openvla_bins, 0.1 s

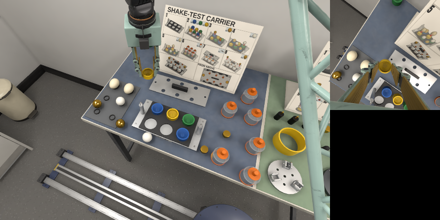R -78 -176 779, -1 50 86, 100 -7 6, 50. Base. Camera 680, 0 -52 -86

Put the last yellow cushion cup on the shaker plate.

137 139 121 127 124 122 65 128 128 128
